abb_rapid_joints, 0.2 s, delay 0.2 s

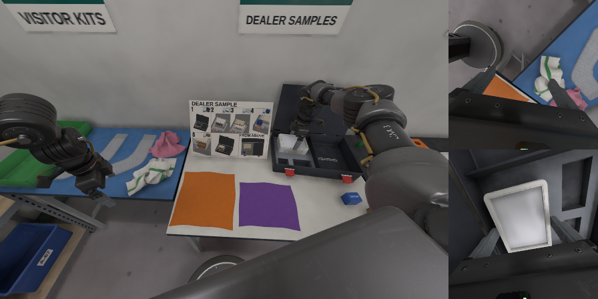R joints 87 44 -115 45 -68 17 30, 583 -566 77, 1 0 -100, -90 43 -1, 107. L joints 111 38 -116 118 -71 8 87, 470 269 202, 0 0 -100, 99 17 0, 110. Torso joints 772. Base. Head -17 48. Camera 126 -24 666, 64 -20 -75, -29 -96 0
T_ROB_R: MoveAbsJ [87.3,44.4,-115.4,45.1,-68.1,17.5,30.1], vmax, fine, tool0;
T_ROB_R: g_MoveTo 107.0;
T_ROB_L: MoveAbsJ [110.9,38.2,-116.2,117.9,-71.1,8.3,87.2], vmax, fine, tool0;
T_ROB_L: g_MoveTo 110.0;
Set_torso [772.4];
Set_base [0.0,0.0,0.0];
Set_head [-17.1,48.2];

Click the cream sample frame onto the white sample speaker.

T_ROB_R: MoveAbsJ [87.0,44.1,-115.5,44.4,-68.0,17.8,29.8], vmax, fine, tool0;
T_ROB_R: g_MoveTo 110.0;
T_ROB_L: MoveAbsJ [110.9,38.1,-116.2,117.8,-71.1,8.3,87.1], vmax, fine, tool0;
Set_head [-17.0,48.2];
